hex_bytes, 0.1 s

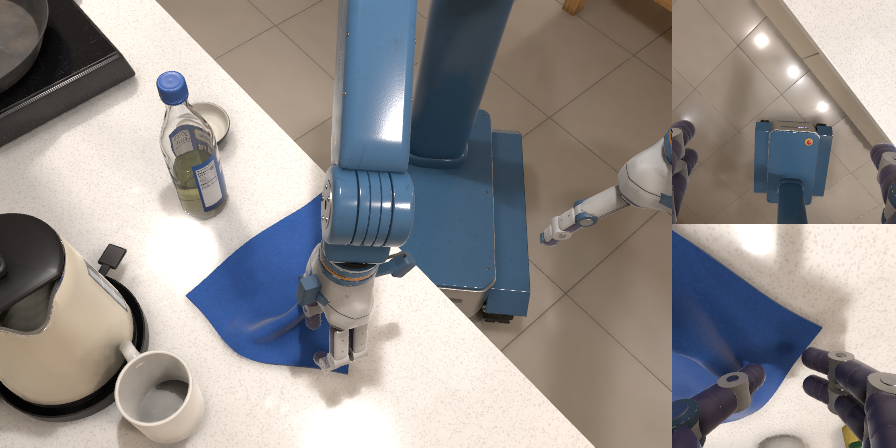R 0 713 268, -16 98 -14, 43 -6 -90, 27, tips 0 -23 146, 12 21 147, -12 22 146. L 309 576 321, 0 100 0, -100 0 8, 126, tips 0 75 145, 12 -74 147, -12 -74 147. Camera 765, 2 86 50, 100 -2 0

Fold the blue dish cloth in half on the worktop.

8157FA839800800800B908007AB7FD8008687FF80085E801800800800800800800000800800800800800800800800800
